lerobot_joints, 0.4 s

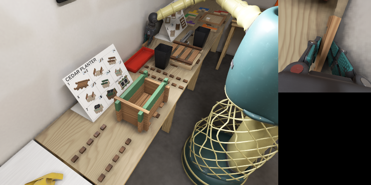R joints 107 60 49 87 91 56 -49, 815 -541 36, 20 -6 -98, 95 -25 21, 31. Torso joints 693. Camera 453 902 854, 21 -68 -71, -96 -29 0
{"j1.pos": 106.9, "j2.pos": 59.9, "j3.pos": 49.3, "j4.pos": 87.4, "j5.pos": 91.3, "j6.pos": 55.6, "j7.pos": -48.7, "grip.pos": 28, "t1.pos": 693.4}

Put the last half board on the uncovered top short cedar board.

{"j1.pos": 106.6, "j2.pos": 59.8, "j3.pos": 49.2, "j4.pos": 87.2, "j5.pos": 91.3, "j6.pos": 55.3, "j7.pos": -48.7, "grip.pos": 0, "t1.pos": 693.5}
